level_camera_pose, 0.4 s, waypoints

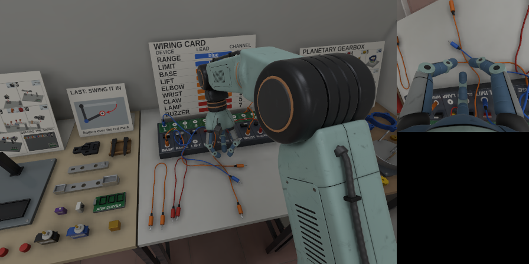R 87 509 402, 18 90 -41, -78 38 50, 26, tips 0 -21 146, 18 11 147, -18 10 147. Base. Camera 598, 0 72 70, 100 0 0
R522627351518590459422538550026t500500500i500500500m500500500 B500500500

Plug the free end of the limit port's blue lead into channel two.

R521635345560566455444575536025i501500500
